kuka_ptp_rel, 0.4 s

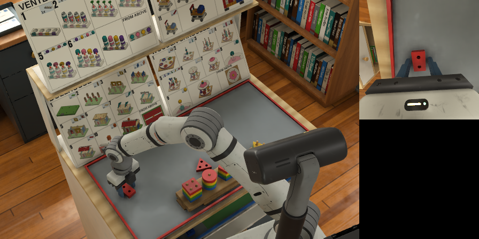R joints -43 43 91 0 46 17, 496 400 864, 0 0 -100, 44 -90 0, 46. Torso joints 480. Base. Camera -503 559 2299, 63 -24 -74, -38 -92 -3

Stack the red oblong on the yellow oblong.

PTP_REL {A1 -0.01, A2 -0.02, A3 -0.02, A4 0.00, A5 0.07, A6 0.01}
GRIP(29.8)
